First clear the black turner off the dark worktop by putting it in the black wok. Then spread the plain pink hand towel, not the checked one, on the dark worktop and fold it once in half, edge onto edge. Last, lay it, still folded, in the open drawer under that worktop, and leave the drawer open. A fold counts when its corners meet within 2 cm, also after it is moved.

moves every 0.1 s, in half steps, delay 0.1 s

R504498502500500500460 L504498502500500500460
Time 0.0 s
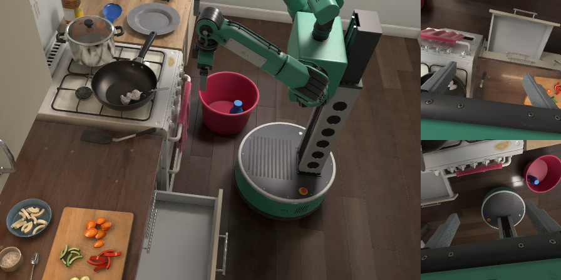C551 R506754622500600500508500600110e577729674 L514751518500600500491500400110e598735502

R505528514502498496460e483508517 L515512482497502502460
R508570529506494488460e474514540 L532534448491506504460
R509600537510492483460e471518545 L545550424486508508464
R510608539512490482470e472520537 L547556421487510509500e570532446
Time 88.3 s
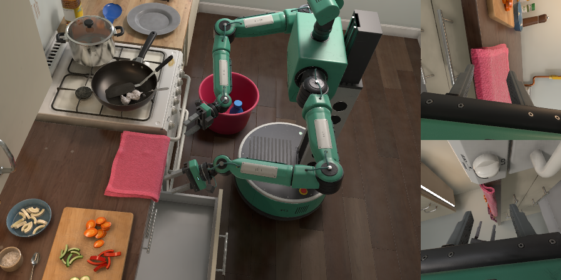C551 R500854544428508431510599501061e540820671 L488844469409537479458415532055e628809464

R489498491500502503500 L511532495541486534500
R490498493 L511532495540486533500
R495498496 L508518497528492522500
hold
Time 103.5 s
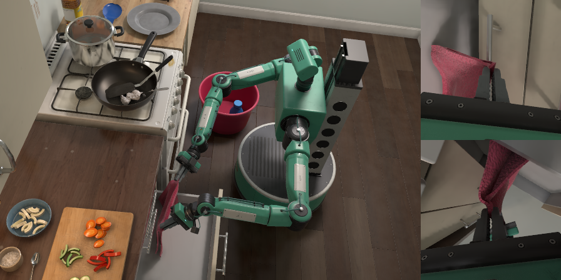C551 R495916519457517411573565478005e544895657 L482909457422559480438424520004e618882465

R546518489498492487500 L550532487504500470500
R546518489499492488500 L552530487504500470500
R548518488497492490500 L552530490504498470500
R545516490501492494500 L552530490505498472500
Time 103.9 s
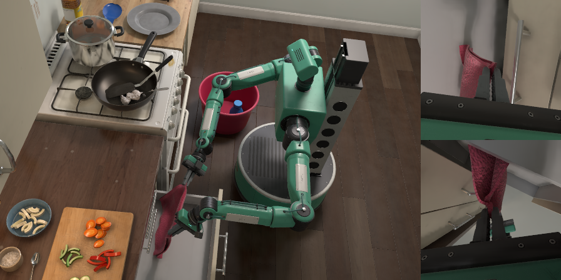C551 R504920517464520409579558481004e544897657 L492916454435573482424437519004e621881464

R543516492503492500500 L549530490504496475500
R540514494505490507500 L551532489504496478500
R537512493506490508500 L550534491504496478500
R537510493505490511500 L549534493505494479500
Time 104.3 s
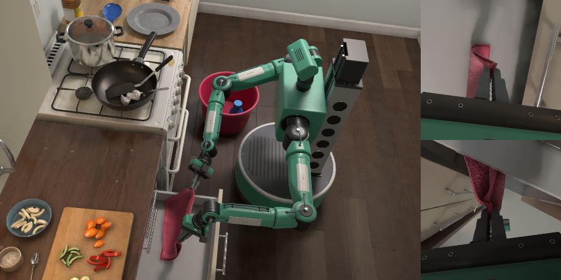C551 R513924515469522407580558487004e544898656 L503924451449584483414451515004e623881464

R537512493505490511500 L546534492505494479500e502506499
R537514493505490511500 L549534493507494478500e500506497
R534512493508490511500 L546530492505494479500e500504497
R524506495506492508500 L531518495
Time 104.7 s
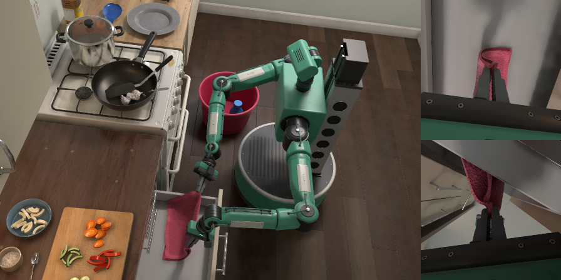C551 R520927513474523406576564494004e545898656 L512932450463592485407464510004e626882464

L512506499501498494500
hold
hold
hold
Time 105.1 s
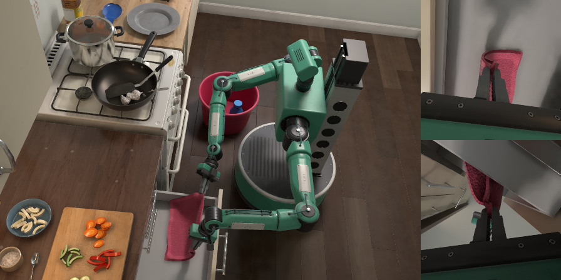C551 R523928512476524406574567498004e545896655 L516934449469594485405470508004e626882464

hold
L500496500
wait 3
R506496501498500501522 L508504497
R508496501 L515510494
R512494506 L519516492
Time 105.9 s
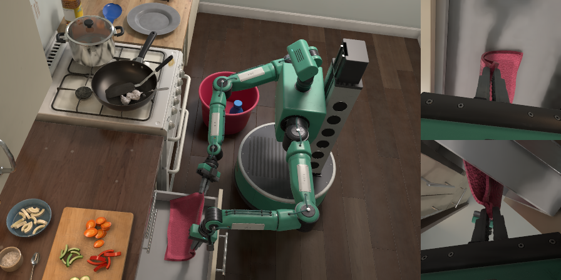C551 R524928512476524406574567498018e545897655 L517935448469594485405470508004e626882464

R515492511 L518518487
R521490522 L519522479
R526486533 L522524472499500498500
R524480544 L522526472499500491500
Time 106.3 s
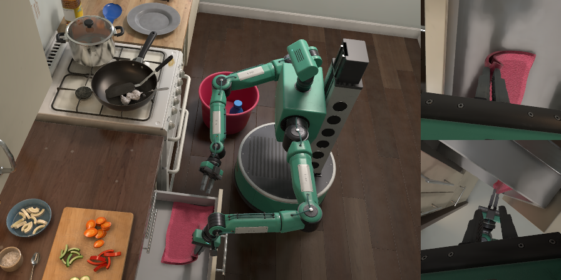C551 R527927515476524406574567498026e544897658 L521940445469594485405470508004e629881464

R521474551 L519524472498500484500
R520466559501500502500e484478558 L519524467498500477500
R518464563e485476559 L519522467497500475500
R513474542500500500500e492484540 L513514481497500482500
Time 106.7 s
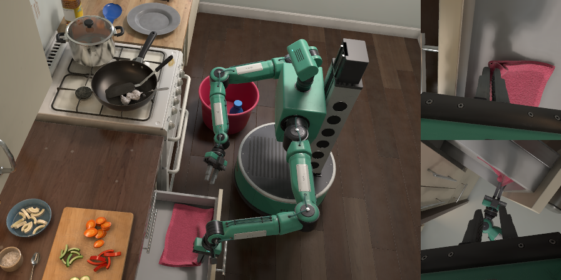C551 R531921527475524406574568498026e540894668 L525946438481597485402482508004e627881464

R506490515e498492511 Le488508501
hold
L500496500
hold
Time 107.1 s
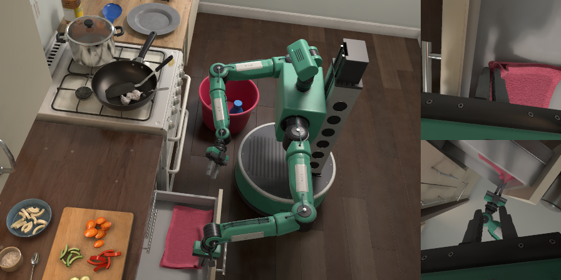C551 R532919530475524406574568498026e539891673 L526947436486598484401487508004e624882464

hold
hold
R500498500
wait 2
R501498502
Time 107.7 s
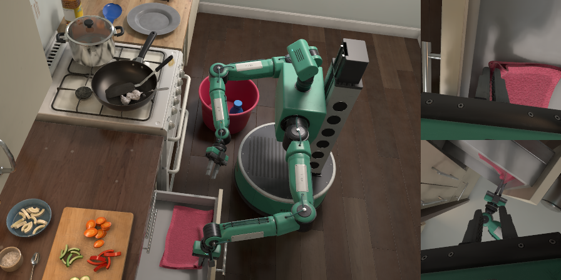C551 R532919530475524406574568498026e539891673 L526947436486598484401487508004e624882464

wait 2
L501494502500500500517
L501490502
hold
L500490500
L498470494
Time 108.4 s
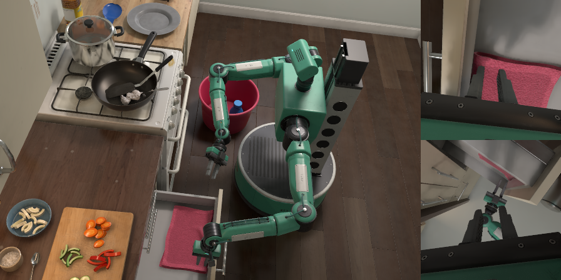C551 R532919530475524406574568498026e539891673 L526946436486598484401487508021e624882464

L494448492500498500528
L489450508504488499500
L483466532509478499500
L476488556515464497500
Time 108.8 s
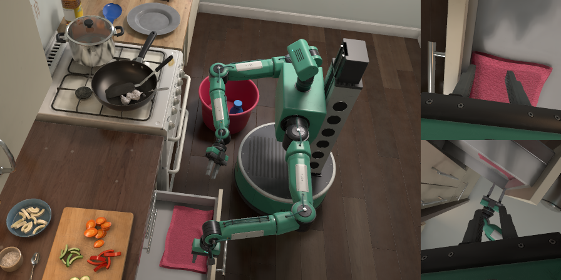C551 R532919530475524406574568498026e539891673 L524939436487598485401487505049e622882464

L471502574517454496500
L468512584519448496500
L466514587519452496500
L465526586513466498500
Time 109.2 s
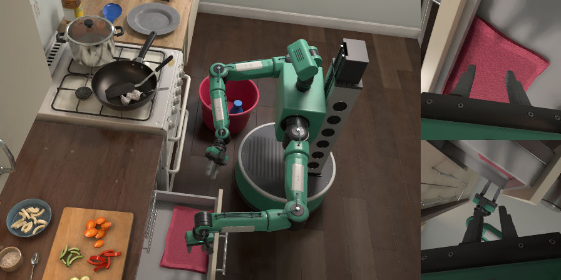C551 R532919530475524406574568498026e539891673 L518939450493599493404491473049e615882465

L464540581506484498500
L467548575
L472550561502498499500
L484548536
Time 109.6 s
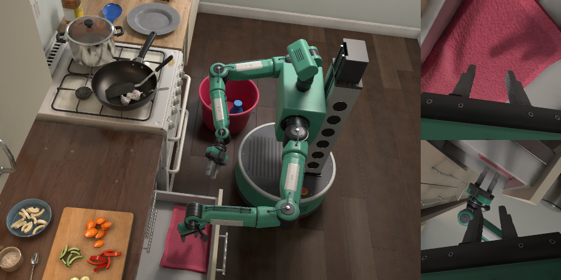C551 R532919530475524406574568498026e539891673 L511947467495600498410495458049e606883466

L495544513
L501526502
hold
hold
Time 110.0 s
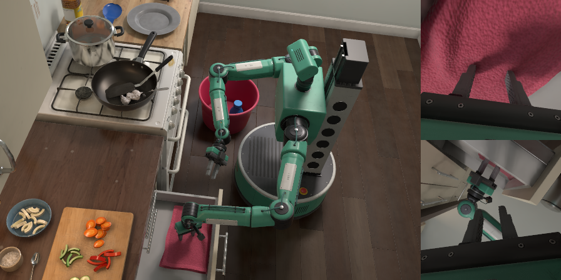C551 R532919530475524406574568498026e539891673 L508956471495600499410495457049e603885467

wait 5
L498498501
L490498503
L480498502
L473498504
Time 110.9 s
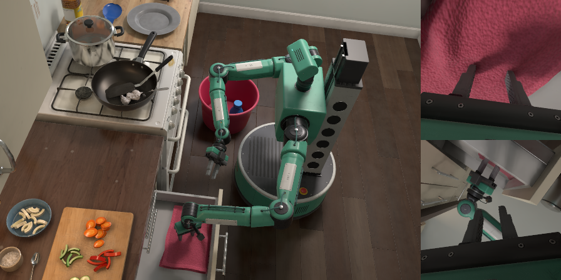C551 R532919530475524406574568498026e539891673 L508956471495600499410495457049e602885468

L472498502
L472498502
L475498503
L484498502
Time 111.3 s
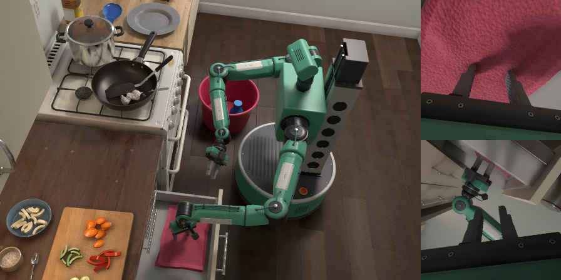C551 R532919530475524406574568498026e539891673 L502956472495600499410496457049e596886469

hold
L500498500
hold
L501492502
L504468499
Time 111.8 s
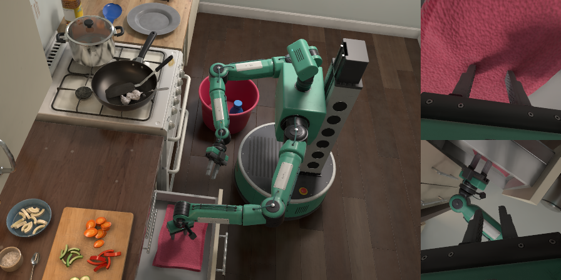C551 R532919530475524406574568498026e539891673 L500956472495600499410495457049e594886470

L507442493
L515428472
L520430449
L526432430
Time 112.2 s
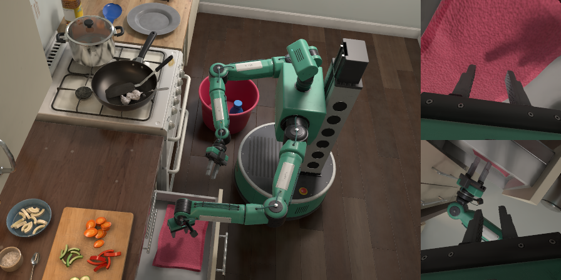C551 R532919530475524406574568498026e539891673 L501947470495600499410495457049e597885469

L529430420
L530428418
L530430418
L530430415
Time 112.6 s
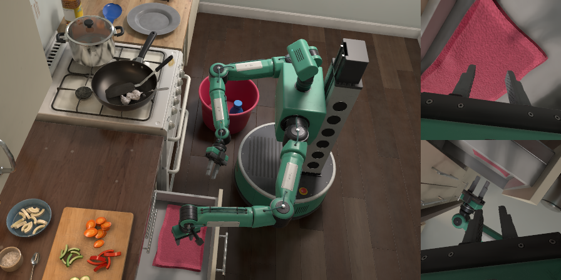C551 R532919530475524406574568498026e539891673 L507932453495600499410495457049e601883468

L530432418
L528430419
L530430418498500501500
L532430416
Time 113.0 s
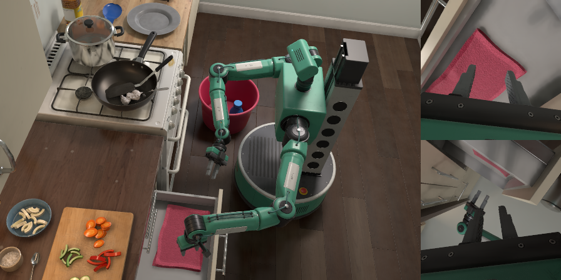C551 R532919530475524406574568498026e539891673 L512920438495600499410495457049e601881468

L528434422
L515458452e471478511
L506484484
hold
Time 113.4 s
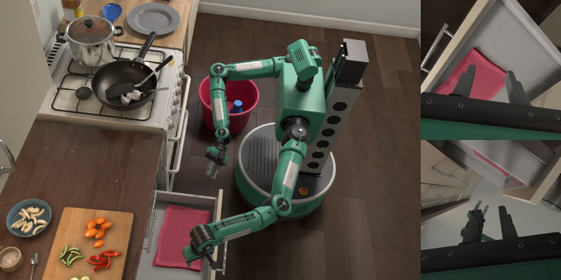C551 R532919530475524406574568498026e539891673 L518907421494600500410495457049e596877469

L501498502
hold
hold
hold
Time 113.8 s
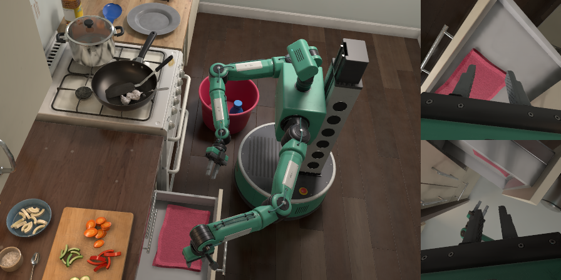C551 R532919530475524406574568498026e539891673 L518906420495600499410495457049e596877469

hold
hold
hold
hold
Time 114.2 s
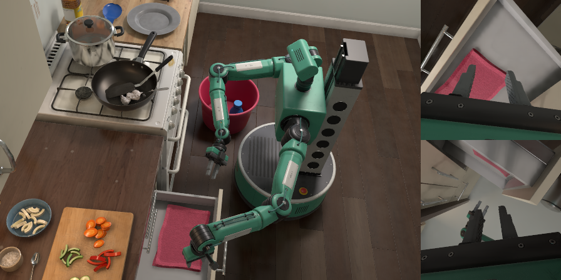C551 R532919530475524406574568498026e539891673 L518906420495600499410495457049e596877469

done
